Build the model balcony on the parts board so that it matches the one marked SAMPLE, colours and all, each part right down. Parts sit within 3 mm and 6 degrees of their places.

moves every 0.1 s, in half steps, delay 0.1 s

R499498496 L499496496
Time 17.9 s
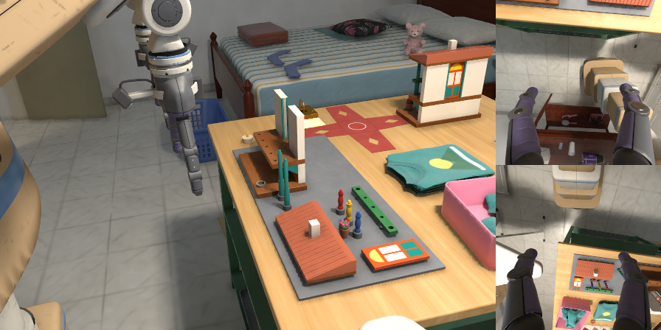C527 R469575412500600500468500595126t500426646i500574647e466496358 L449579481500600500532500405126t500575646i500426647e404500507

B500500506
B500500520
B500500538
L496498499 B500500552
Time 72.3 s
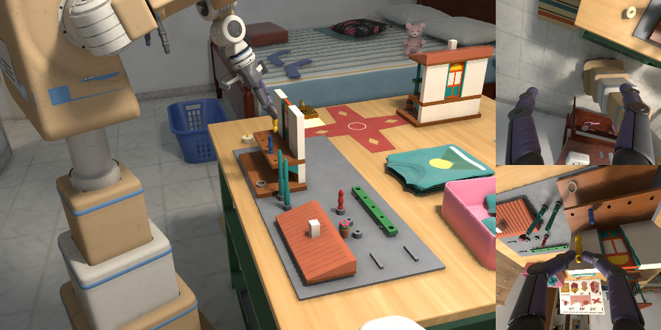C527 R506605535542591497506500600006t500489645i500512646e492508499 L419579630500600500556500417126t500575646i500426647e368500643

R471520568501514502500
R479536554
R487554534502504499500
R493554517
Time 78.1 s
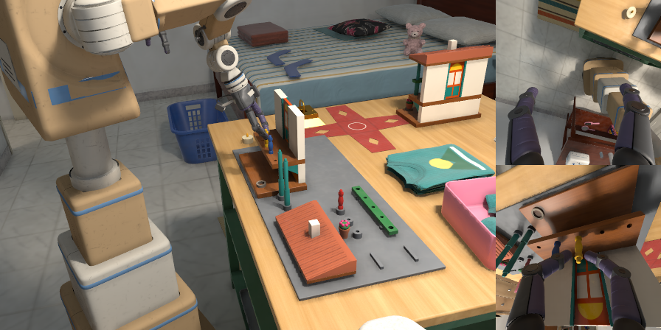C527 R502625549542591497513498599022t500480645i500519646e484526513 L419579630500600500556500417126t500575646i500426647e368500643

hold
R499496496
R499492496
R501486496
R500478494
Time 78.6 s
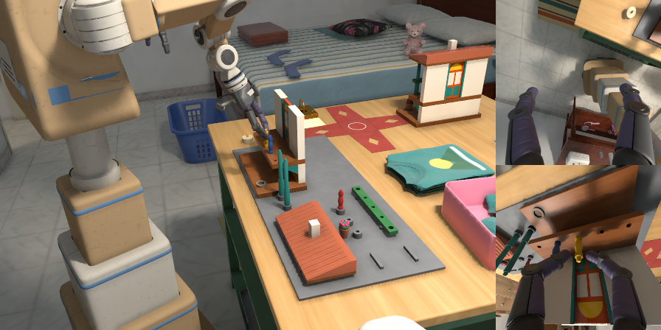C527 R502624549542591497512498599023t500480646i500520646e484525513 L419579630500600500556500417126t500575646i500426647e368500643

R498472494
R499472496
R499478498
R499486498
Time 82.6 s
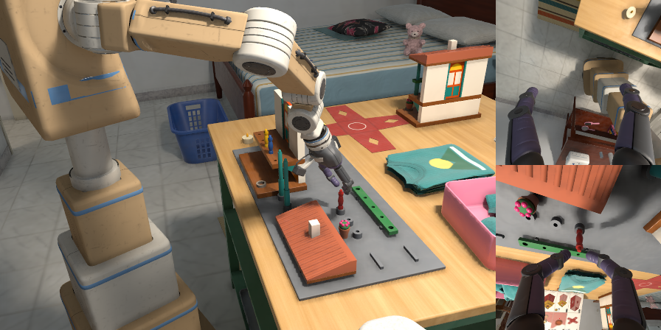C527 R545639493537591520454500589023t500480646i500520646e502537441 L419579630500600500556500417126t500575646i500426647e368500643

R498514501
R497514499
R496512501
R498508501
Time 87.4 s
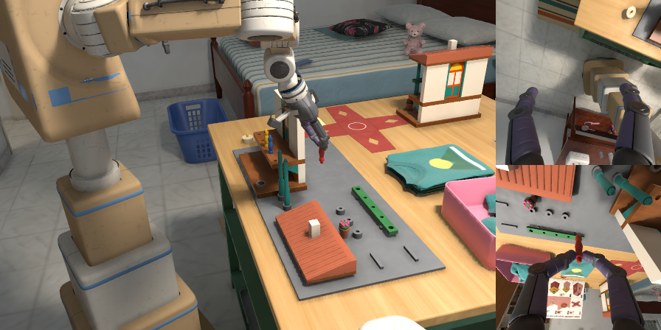C527 R531610502540590516464500593007t500489646i500512646e503522443 L419579630500600500556500417126t500575646i500426647e368501642

R443464548498520501500
R440470551499524503500e508468601
R438474554501526502500e498456615
R440478557500526500500e485446626
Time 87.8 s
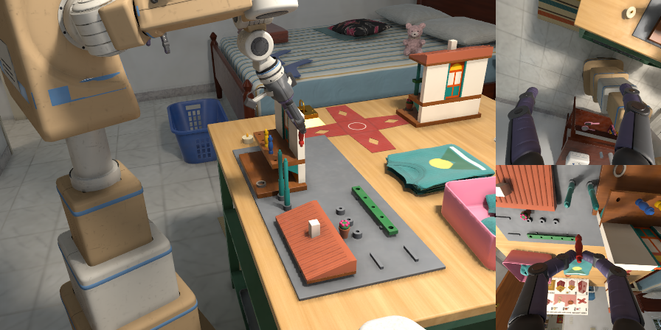C527 R520604513541591509479500598006t500489645i500512646e505515462 L419579630500600500556500417126t500575646i500426647e368500643

R445484560498524501500e473450626
R452488563498524501500e464460619
R463492568500522500500
R471500568501518502500e465498587
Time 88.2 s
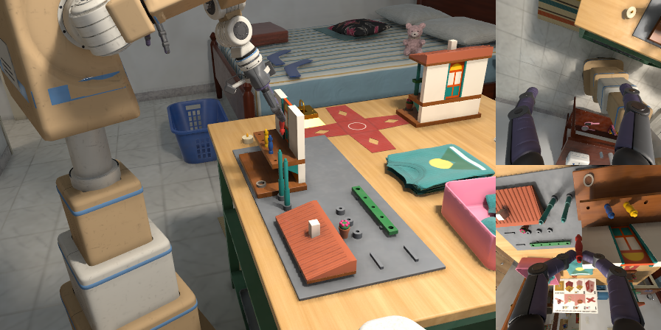C527 R510602526542591501496500600006t500489645i500512646e498507486 L419579630500600500556500417126t500575646i500426647e368500643

R474502571501514502500e458496585
R475502574500510500500
R476504576502508499500
R475508574502510499500
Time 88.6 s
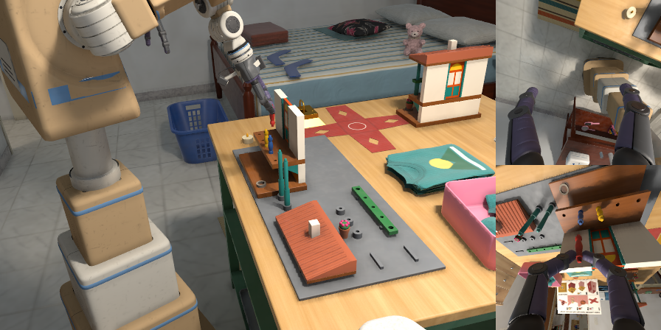C527 R505603542541591497505501600006t500489645i500512646e489508503 L419579630500600500556500417126t500575646i500426647e368500643

R479514571502512499500e450528569
R480518569502512499500
R482530557502508499500
R487546541
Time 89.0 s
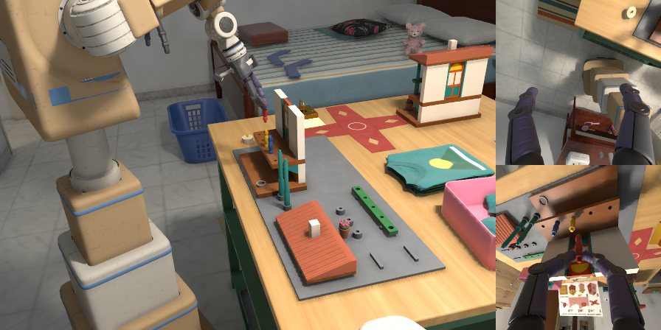C527 R501608556541591494513501599006t500489645i500512646e479515516 L419579630500600500556500417126t500575646i500426647e368500642

R493554522
R497552510
R497540503
R497530499
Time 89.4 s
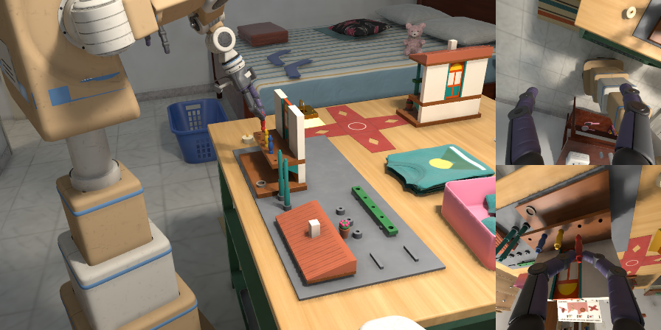C527 R500619560541591494513501599006t500489645i500512646e475524520 L419579630500600500556500417126t500575646i500426647e368500642

R499516498
R499506496
hold
R499498496
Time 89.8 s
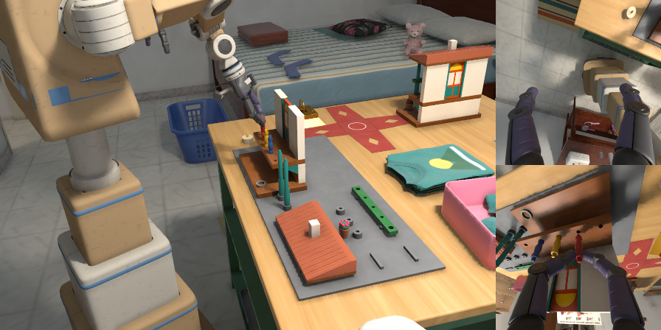C527 R500621560541591495513500599006t500489645i500512646e475526520 L419579630500600500556500417126t500575646i500426647e368500642

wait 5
R500498494
hold
hold
hold
hold
R498498494504502499500
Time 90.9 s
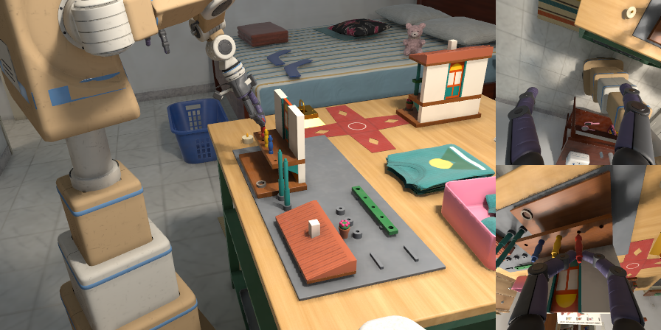C527 R500621560541591495513500599006t500489645i500512646e475526520 L419579630500600500556500417126t500575646i500426647e368500642

R496498495506502498500
R496498495
R496498495504498499500
R496500495
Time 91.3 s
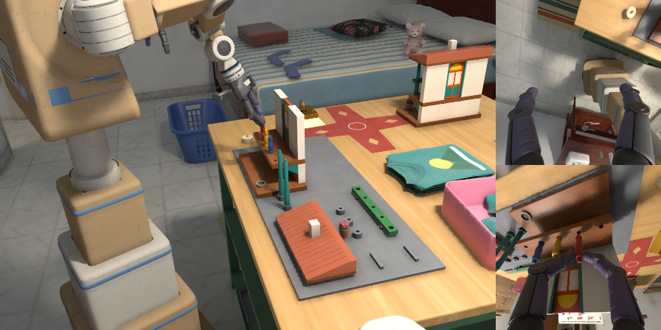C527 R499622560542591497513497599006t500489645i500512646e477526519 L419579630500600500556500417126t500575646i500426647e368500642

R499502496503500501500
R499502496
R499502496e504516499
R499504496
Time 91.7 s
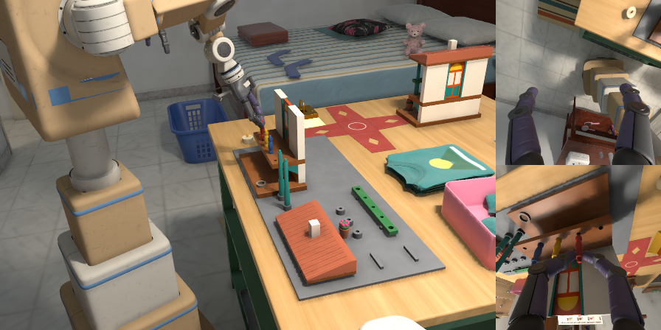C527 R499622560542591498513496599006t500489645i500512646e478527519 L419579630500600500556500417126t500575646i500426647e368500642

R499506496
R499506496
R499504496
R499504496
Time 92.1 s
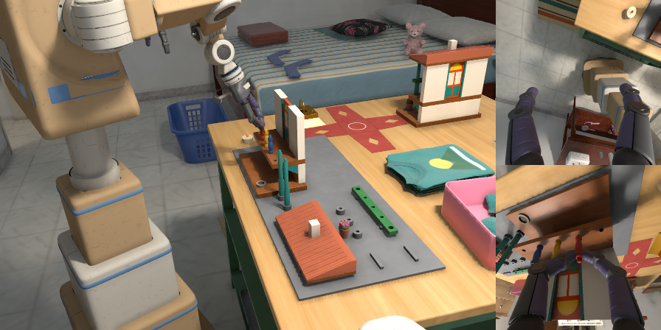C527 R499624560542591498513496599006t500489645i500512646e478529519 L419579630500600500556500417126t500575646i500426647e368500643

R499504496
R499502498
R499502498
hold
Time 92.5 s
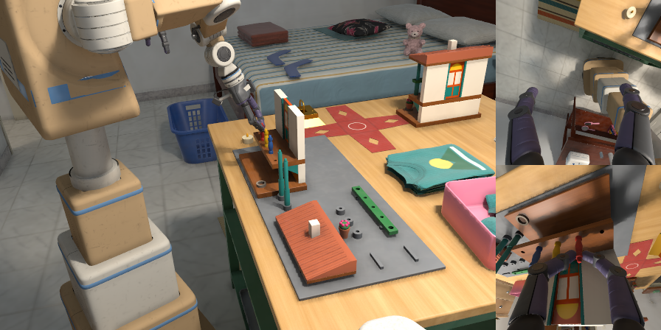C527 R499625560542591498513496599006t500489645i500512646e477530519 L419579630500600500556500417126t500575646i500426647e368500643

hold
Rt500512495i500482492
Rt500504499i500494498
Rt500499500i500501500
Rt500497500i500503500
Rt500495500i500505500
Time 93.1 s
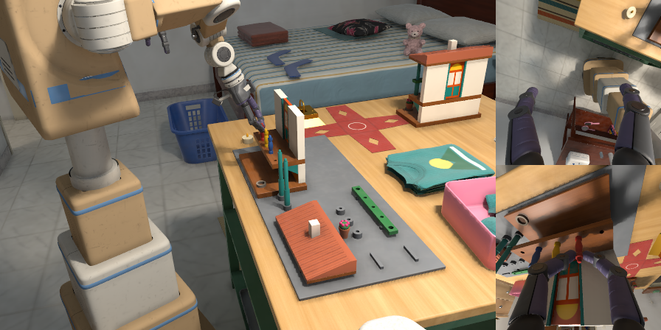C527 R499625560542591498513496599010t500488646i500514647e477530519 L419579630500600500556500417126t500575646i500426647e368500643

Rt500491500i500507500
Rt500493500i500505500
hold
hold
